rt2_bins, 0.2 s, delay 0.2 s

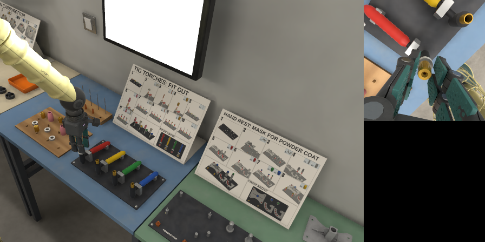R 563 -248 114, 1 0 -100, -92 -38 -1, 24. Base. Camera 21 -1010 1026, 66 39 -64, 57 -81 10

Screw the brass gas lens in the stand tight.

0 128 128 128 128 128 177 200 128 128 128
